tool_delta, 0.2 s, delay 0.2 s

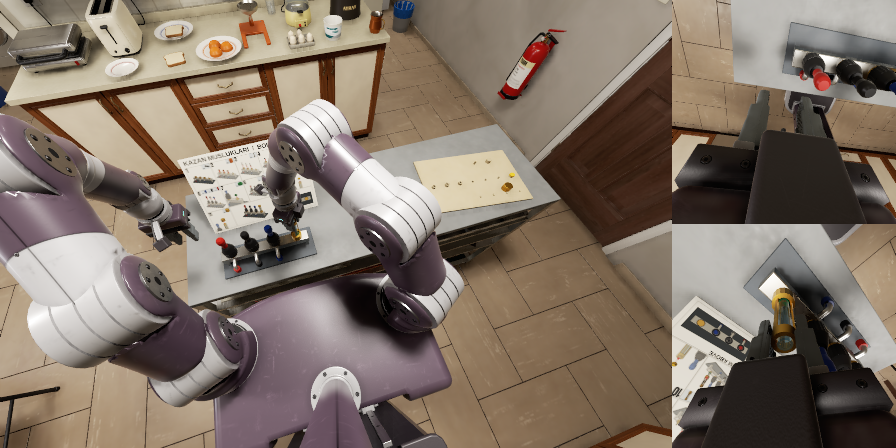R -140 715 377, 0 100 -1, -28 -1 -96, 26. L -414 631 289, 0 100 0, 96 0 28, 33. Base. Camera 1713, 0 89 46, 100 0 0

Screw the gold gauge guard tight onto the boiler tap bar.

R500500500500501500516 L500500500 B500500500
